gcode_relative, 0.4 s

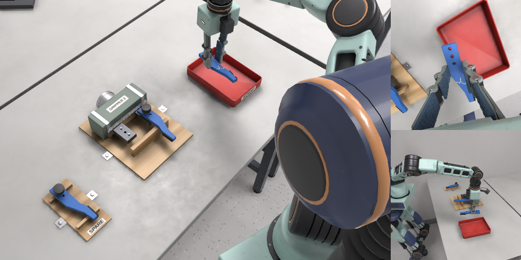R 594 -157 982, 0 1 -100, 2 -100 -1, 27. Base. Camera -110 398 1845, 48 -35 -81, -53 -84 5

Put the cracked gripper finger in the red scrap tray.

G91 G1 X10.4 Y-46.6 Z-34.0 A0.2 B0.0 C-1.9 S17.0
